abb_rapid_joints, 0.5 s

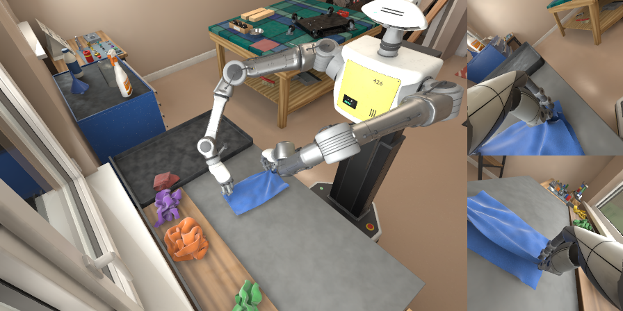R joints 75 50 -123 68 0 39 63, 655 -228 52, 0 4 -100, 8 100 4, 2, tips 18 45 135, 26 61 137, 6 66 135, -11 55 132. L joints 94 6 -128 90 -23 -4 119, 408 -203 51, 0 1 -100, 8 100 1, 0, tips 16 -38 134, 27 -52 135, 6 -53 137, -12 -52 131. Torso joints 787. Base. Camera 1027 448 1061, -37 -59 -72, -81 59 -7
T_ROB_R: MoveAbsJ [75.2,49.9,-123.0,68.1,0.2,38.8,63.2], vmax, fine, tool0;
T_ROB_R: g_MoveTo 1.9;
T_ROB_R: Set_thumb [17.6,45.3,135.1];
T_ROB_R: Set_index [25.5,61.2,136.9];
T_ROB_R: Set_middle [6.4,65.7,135.4];
T_ROB_R: Set_ring [-11.1,55.3,131.7];
T_ROB_L: MoveAbsJ [94.1,6.4,-127.6,89.6,-23.4,-3.7,119.2], vmax, fine, tool0;
T_ROB_L: g_MoveTo 0.0;
T_ROB_L: Set_thumb [16.4,-37.6,133.9];
T_ROB_L: Set_index [27.0,-51.7,135.0];
T_ROB_L: Set_middle [5.9,-52.9,136.6];
T_ROB_L: Set_ring [-11.5,-51.8,131.3];
Set_torso [786.6];
Set_base [0.0,0.0,0.0];

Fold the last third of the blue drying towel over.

T_ROB_R: MoveAbsJ [80.3,50.2,-125.1,72.2,-1.8,36.3,68.2], vmax, fine, tool0;
T_ROB_R: g_MoveTo 0.0;
T_ROB_R: Set_thumb [20.5,70.2,124.2];
T_ROB_R: Set_index [22.3,44.9,130.6];
T_ROB_R: Set_middle [6.1,58.7,132.4];
T_ROB_L: MoveAbsJ [97.2,10.7,-127.0,95.4,-23.5,-4.3,119.2], vmax, fine, tool0;
T_ROB_L: Set_thumb [18.4,-58.2,126.8];
T_ROB_L: Set_index [21.2,-39.6,129.6];
T_ROB_L: Set_middle [6.2,-45.1,132.1];
T_ROB_L: Set_ring [-11.5,-51.6,131.2];
